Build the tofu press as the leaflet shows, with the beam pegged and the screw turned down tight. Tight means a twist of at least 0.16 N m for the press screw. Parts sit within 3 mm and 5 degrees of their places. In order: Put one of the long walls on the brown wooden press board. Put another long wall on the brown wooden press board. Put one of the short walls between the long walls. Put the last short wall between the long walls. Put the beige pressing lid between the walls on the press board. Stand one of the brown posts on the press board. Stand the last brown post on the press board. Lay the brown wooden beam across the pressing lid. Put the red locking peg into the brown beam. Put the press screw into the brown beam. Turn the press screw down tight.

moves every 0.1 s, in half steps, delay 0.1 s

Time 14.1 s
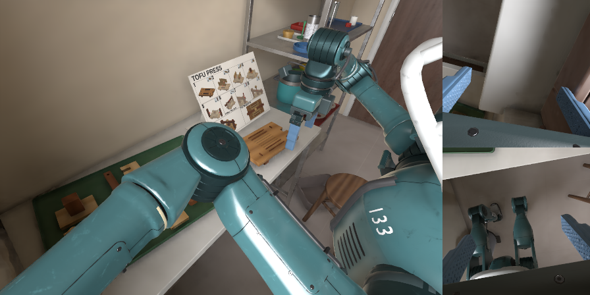C540 R551588368500600500562500579110e598566416 L454604244499600500439499421110e496551306

hold
B500498500
B500492500
B500484500
B500477500
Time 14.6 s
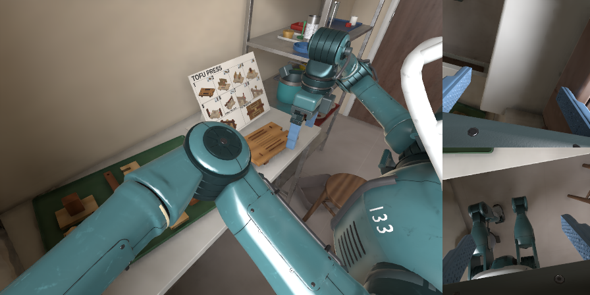C540 R552587370500600500562500579110e599566417 L455605245499600500439499421110e497551307

B500471500
B500468500
B500468500
B500471500
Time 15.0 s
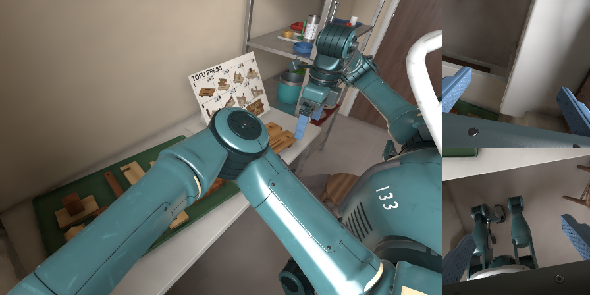C540 R560588380500600500562500579110e606566426 L463604255499600500439499421110e504551316

B500475500
B500481500
B500488500
B502495498
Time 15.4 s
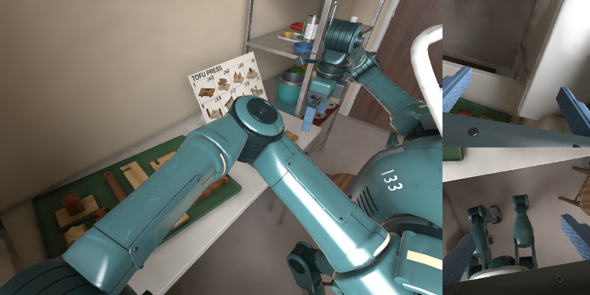C540 R566588388500600499562500579110e613566435 L469604263499600500439499421110e511551325

B510495488
B523488471
B536479455
B544473444
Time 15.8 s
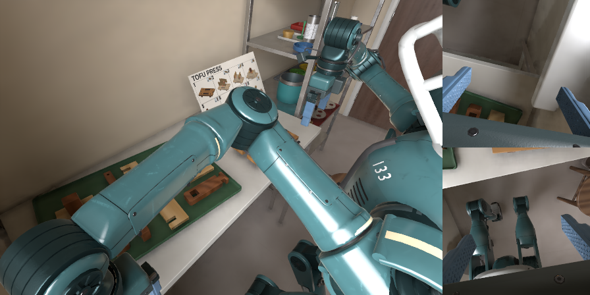C540 R568587396500600500566500575110e617566440 L464605277499600500434500425110e510551333

B546471441
B543473445
B535479455
B523487471
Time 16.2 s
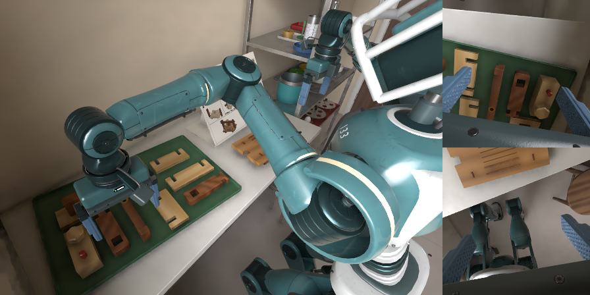C540 R576588423500600499578500563110e632566457 L454604323499600500423499437110e509551370

B509495488
hold
hold
hold
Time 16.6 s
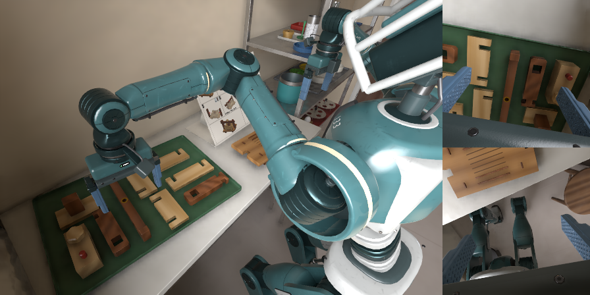C540 R579587427500600500580500560110e637566461 L453604332499600500420499439110e510551382

hold
hold
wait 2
L501500498
L504502495499500497500
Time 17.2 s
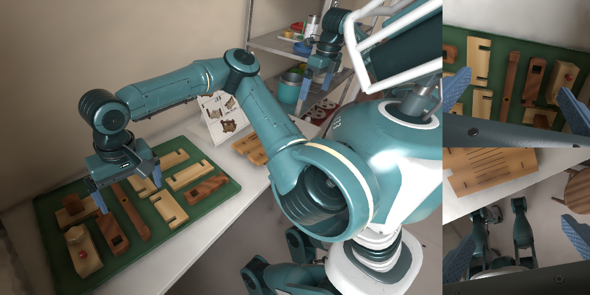C540 R579588427500600500580500560110e637566461 L453604332499600500420499439110e510551381

L508504492496500494500
L513508490492500492500
L516510487491500490500
L520510482490500487500
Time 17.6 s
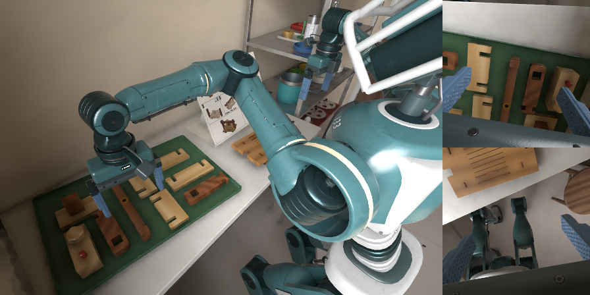C540 R579588427500600500580500560110e637566461 L455606330503600496420500439110e509552381

L523510477489500485500e494504500
L529510473486500481500e494506500
L532508470485500479500e492508499
L535508467481500477500e493516501
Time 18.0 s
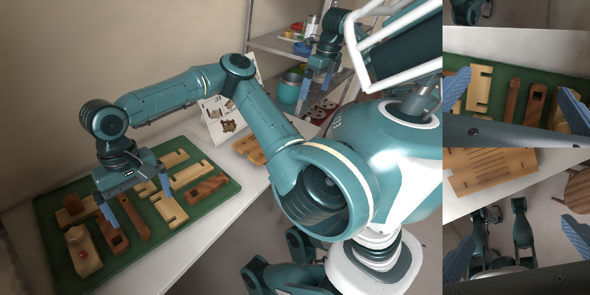C540 R579588427500600500580500560110e637566461 L461608325516598488421505439110e508554382

L539506464480500474500e492518503
L541502463479500472500e490520502
L545496460476500468500e490522502
L548492457473500465500e490524502
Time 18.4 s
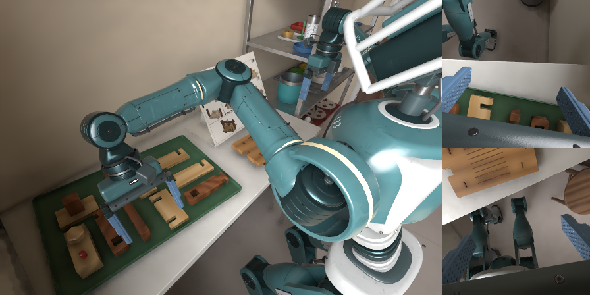C540 R579588427500600500580500560110e637566461 L469608318535590474422512438110e506557382

L548486457473500465500e489522500
L549480455472498462500e486524498
L546472456469498459500e484528498
L544464458468498456500e488530502
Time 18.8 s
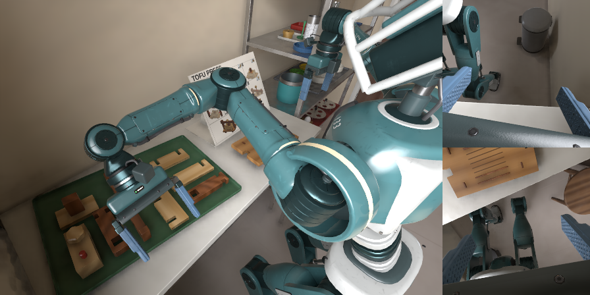C540 R579587428500600500580500560110e637566461 L480605309557571458427520434110e504562382

L542454461466498456500e487532499
L538446466465498453500e489532500
L530440469464498452500e489536500
L522434474462498450500e486538496
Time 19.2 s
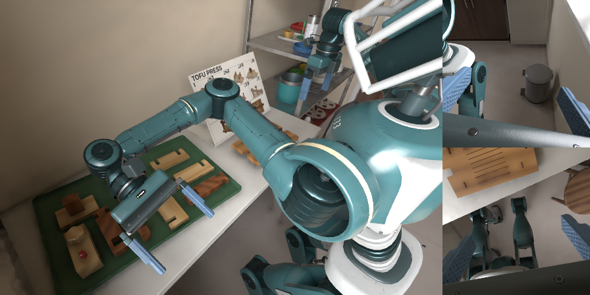C540 R579587427500600500580500560110e637566461 L488594301576535446436527427110e501569382

L514428482461496449500e485536494
L504424491459496448500e489538495
L493422497458496446500e489542495
L480422507456496445500e488540493
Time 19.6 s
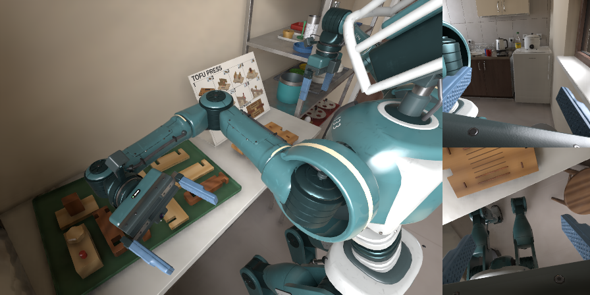C540 R579588427500600500580500560110e637566461 L490578298582488445449526418110e498576381

L469426517456496445500e489540491
L457430525455496442500e489546489
L442438534451496441500e491544490
L430448542449496440500e490544487
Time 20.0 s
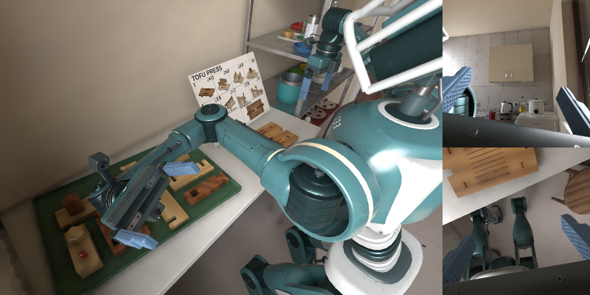C540 R579587428500600500580500560110e637566461 L483563302568439459461517409110e496585379

L422462548450494438500e491548485
L416472552449486440500e489554480
L419476553444464442500e478560465
L442472545439430459500e465568444
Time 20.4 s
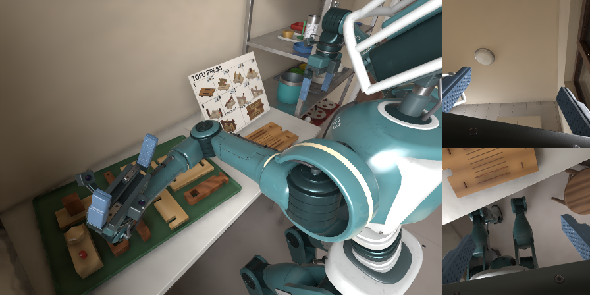C540 R579588428500600500580500560110e637566461 L465555312534406493473497404110e493595375

L477464534439406490500e457572426
L504460532440396518500e458568418
L517464537441400538500e462556415
L520474545440408551500e466548410
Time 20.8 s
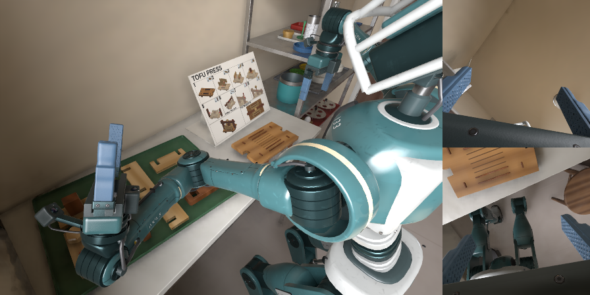C540 R579588427500600500580500560110e637566461 L461548320515415551539458418110e485610360

L519486553438418561500e471542408
L517498559435426568500e475534405
L514510564432434576500e478528402
L513524568424446583500e478518391
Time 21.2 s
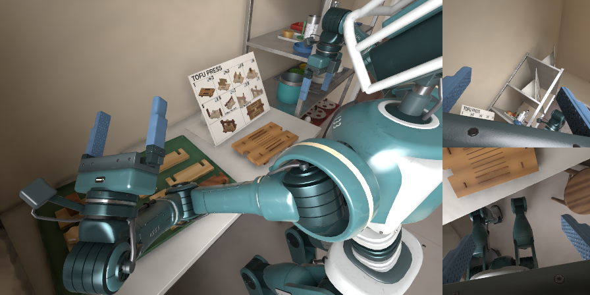C540 R579588427500600500580500560110e637566461 L465546331502455589591465480110e479619341

L512534566417462580500e476504380
L513536553422482558500e476482380
L515532543429496529500e478464387
L512530544438502498500
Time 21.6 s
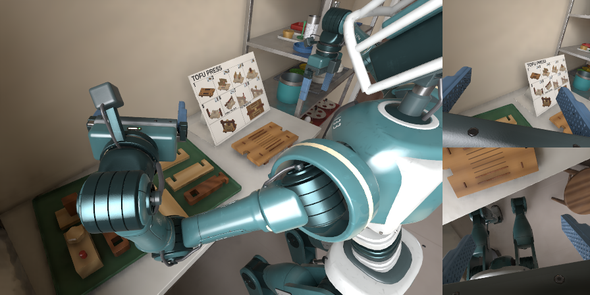C540 R579588427500600500580500560110e637566461 L467552344490511599599512509110e475619316

L509528551451500471500e482452449
L507526561464496452500e484462480
L507524566473490445500e486470503
L507524566476484444500e488474514
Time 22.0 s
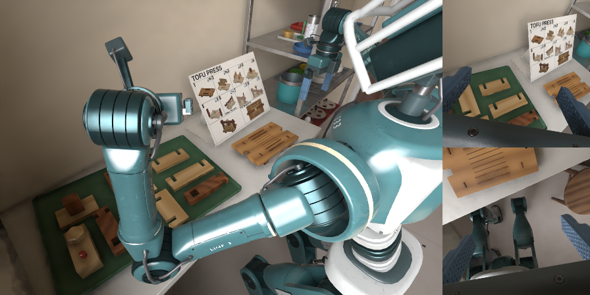C540 R579588428500600500580500560110e637566461 L469559357496546589599492508110e471610303

L506528563475480446500e489474517
L506530559473478450500e489476515
L506534554472474452500e490476513
L505538550471470455500
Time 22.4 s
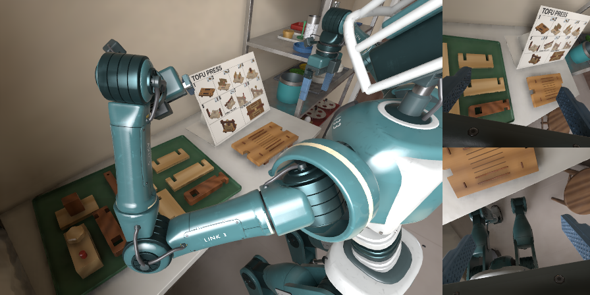C540 R579588427500600500580500560110e637566461 L470565370505562578587459528110e468604306

L505542545469468459500
L503544540470466464500e493480506
L501546535471464466500e494476504
L498548530471462471500e495480502
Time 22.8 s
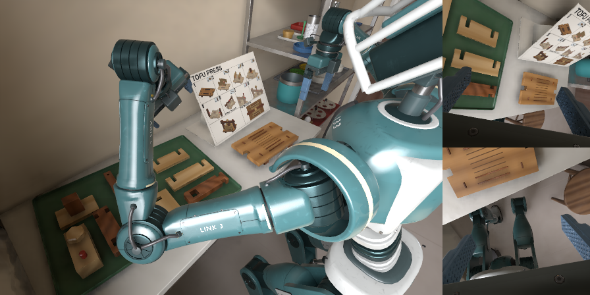C540 R579588428500600500580500560110e637566461 L470575379508577564561446558110e467599308

L496548524472462473500e496484500
L496548520473460476500e496480505
L495550517472458480500e496484505
L493548512475460483500e497482503
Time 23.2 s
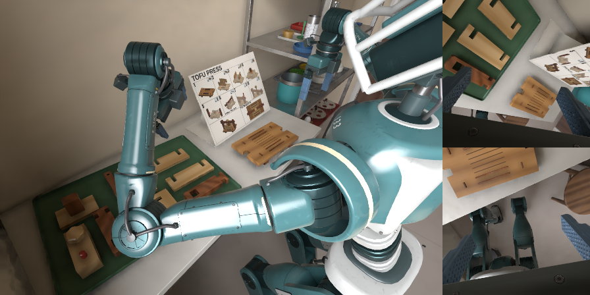C540 R579588427500600500580500560110e637566461 L469586384507587549530451582110e466595309

L492548508476460484500e497484497
L490546502478462486500e498486499
L489546500477462488500e497482501
L487544499478462491500e497484501
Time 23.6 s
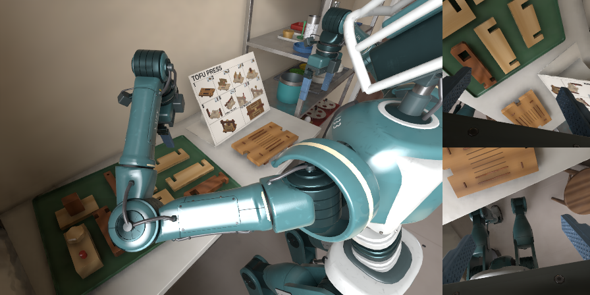C540 R579587427500600500580500560110e637566461 L468596386506594534499466594110e465592309

L488540497479464493500e498490499
L490538494481464494500e499490497
L488536493482468497500e498486499
L487536490484470498500e499490497
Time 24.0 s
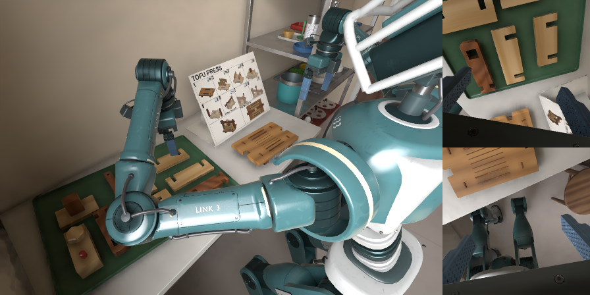C540 R579588427500600500580500560110e637566461 L465605385504598521471481594110e464589309

L489532491486470498500e499490497
L489528489487472499500e500494496
L489526489487476499500e499492502
L491524490489478500500e499492502
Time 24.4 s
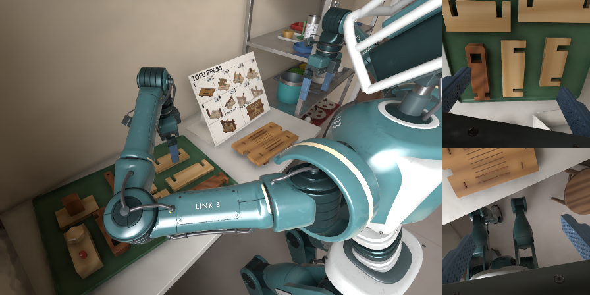C540 R579588427500600500580500560110e637566461 L463612382502599511451491587110e464587308

L492520492491480501500e499492502
L493516491493482501500
L492514492493486501500
L494514493493490501500
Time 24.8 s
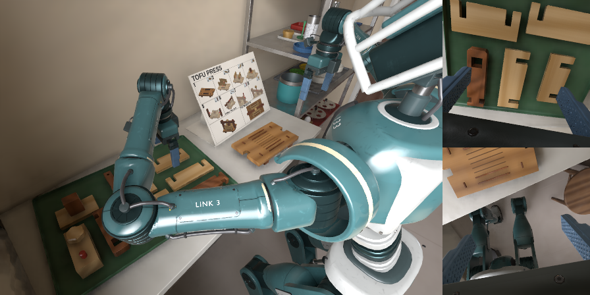C540 R579588427500600500580500560110e637566461 L461616380500600504439497579110e464586308

L496510494496492500500
L497506497497494501500e500492496
hold
L500500500500498500500
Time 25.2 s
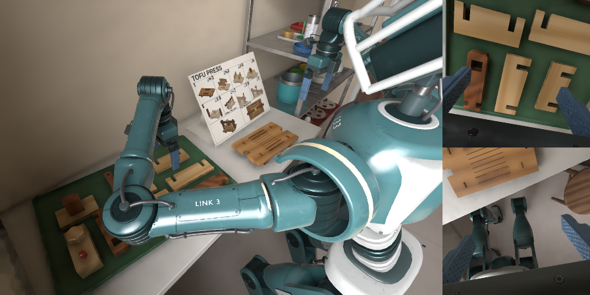C540 R579587427500600500580500560110e637566461 L460618379500600501435499576110e464585308

hold
hold
R482504497495500507460e503496499
R462510493490498513460e505492498
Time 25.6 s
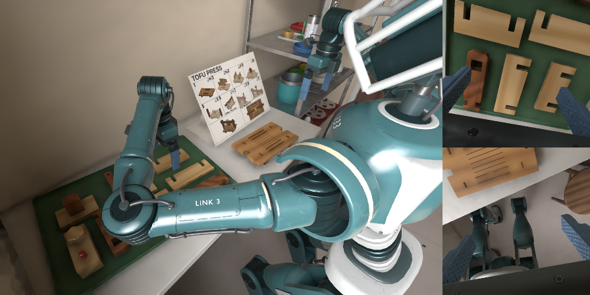C540 R578588427499600499580501560110e637566461 L460618379500600501435499576110e464585308

R442514489483496519460e505490498
R430516486481496525460e497504501
R422516485480498528461e485522505
R421518487478498528500e484532506
